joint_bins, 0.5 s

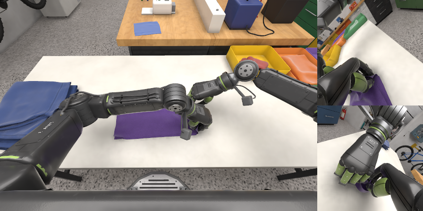R joints 63 57 -71 105 110 -60 -56, 414 -155 39, 0 13 -99, -1 99 13, 0, tips 15 44 122, 21 58 126, 4 55 125, -12 51 121, -27 53 109. L joints 61 8 -80 105 58 -65 5, 328 -152 15, 3 1 -100, -7 100 0, 2, tips 15 -41 122, 21 -58 125, 4 -59 125, -13 -55 122, -28 -56 109. Torso joints 353. Base. Head 0 55. Camera 94 -2 511, 57 0 -82, 0 -100 0

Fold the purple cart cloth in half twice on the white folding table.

128 128 128 128 128 128 128 0 128 128 128 128 127 128 128 128 128 128 128 128 128 128 128 134 128 133 129 140 123 123 0 128 128 128 128 128 128 128 128 128 128 128 128 128 128 128 128 128 128 128 128 128
